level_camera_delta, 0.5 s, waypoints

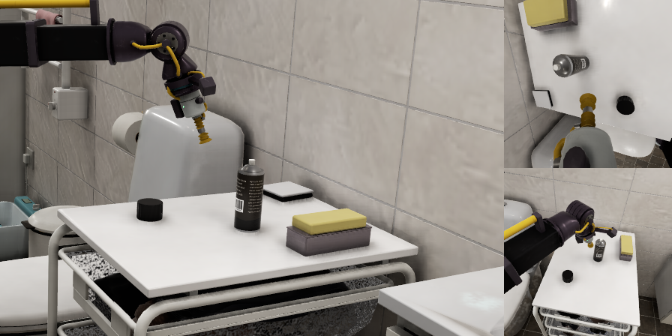R -62 335 1504, 39 92 1, -67 29 -69, 40. Camera 1245, 2 24 97, 100 -7 0

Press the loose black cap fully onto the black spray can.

R396550528500500500500
